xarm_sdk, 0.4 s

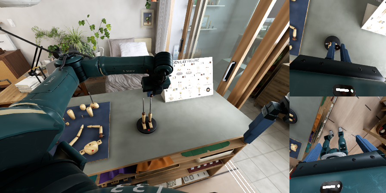R 326 -133 363, 0 0 -100, 0 -100 0, 110. L 494 244 242, 30 34 -89, 72 -69 -2, 18. Base. Head 31 38. Camera 103 45 571, 67 41 -62, 52 -86 0
right.set_servo_cartesian([326.5, -133.0, 363.0, -179.9, 0.0, 0.0])
right.set_gripper_position(850)
left.set_servo_cartesian([493.9, 244.1, 241.6, -179.0, -26.9, 45.7])
left.set_gripper_position(136)
base.move(0.0, 0.0, 0.0)
head.move(31.2, 38.4)

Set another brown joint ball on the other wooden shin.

right.set_servo_cartesian([326.4, -133.0, 363.0, -179.9, 0.0, 0.0])
left.set_servo_cartesian([495.8, 246.1, 233.7, -179.1, -27.2, 45.7])
left.set_gripper_position(98)
